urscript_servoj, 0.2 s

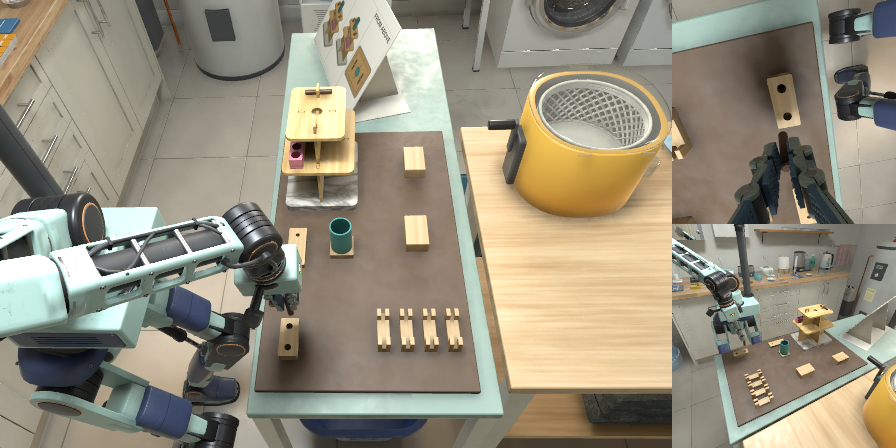R joints 82 51 88 131 -50 56 -57, 370 -28 138, 3 19 -98, -100 -6 -4, 11. Torso joints 328. Base. Camera 515 -478 953, -6 61 -79, 100 3 -5
servoj([1.4358, 0.8821, 1.5376, 2.2930, -0.8796, 0.9746, -0.9970])
rq_move(235)
set_torso([0.328])
set_base([0.000, 0.000, 0.0000])

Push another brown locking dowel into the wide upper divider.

servoj([1.3565, 0.7853, 1.5861, 2.2991, -0.9096, 0.9876, -0.9637])
rq_move(255)
set_base([0.000, 0.000, 0.0002])
